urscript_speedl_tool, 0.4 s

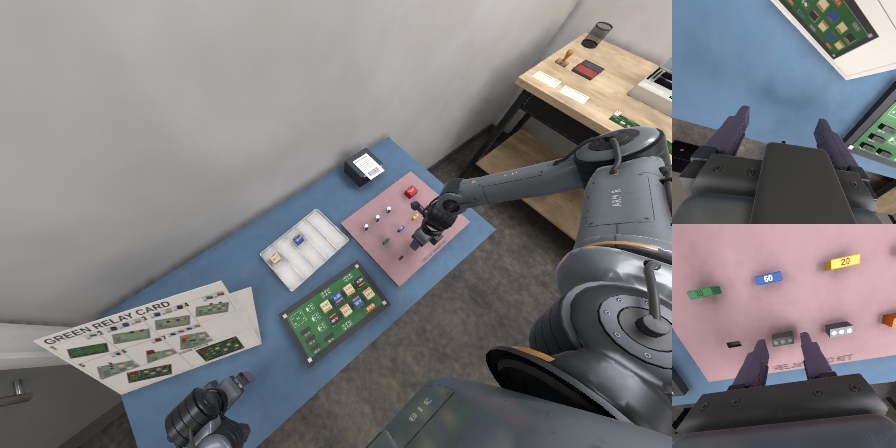R 303 830 328, 0 100 0, 78 0 63, 46. L -268 778 -124, 0 100 0, 68 0 74, 94. Base. Camera 1738, 0 90 43, 100 0 0

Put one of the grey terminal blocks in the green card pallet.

speedl(in_tool([0.001, -0.004, 0.040, 0.00, 0.00, 0.00]), a=5) # right
rq_move(131) # right
speedl(in_tool([0.000, 0.000, 0.000, 0.00, 0.00, 0.00]), a=5) # left
rq_move(0) # left
set_base([0.000, 0.000, 0.000])
